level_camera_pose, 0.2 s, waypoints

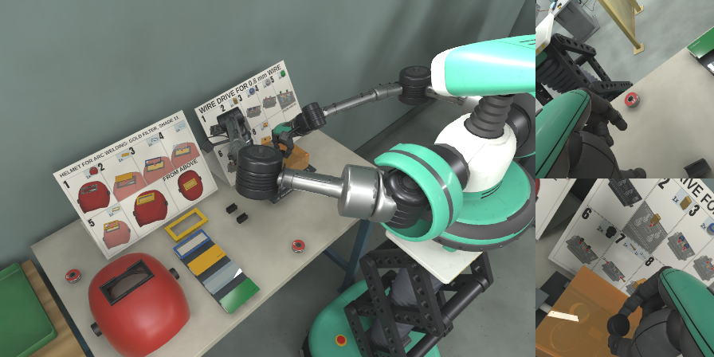R 46 879 935, 0 100 -1, -69 1 72, 10, tips 15 29 124, 16 63 125, 7 45 63, -10 43 56, -22 42 51. L -41 879 777, 1 100 0, -69 1 72, 32, tips 15 -14 124, 15 -79 126, 6 -43 74, -10 -40 66, -21 -39 60. Base. Camera 1032, 0 73 68, 100 0 0
R512720484500600499431501572010t500500500i500500500m500500500r500500500l500500500 L490720444501600500431501572032t500500500i500500500m500500500r500500500l500500500 B500500500

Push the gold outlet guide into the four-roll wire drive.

R512721484499600499431500572000t501517495i503482494 L490720444500600500431500572032t500501500l500500499
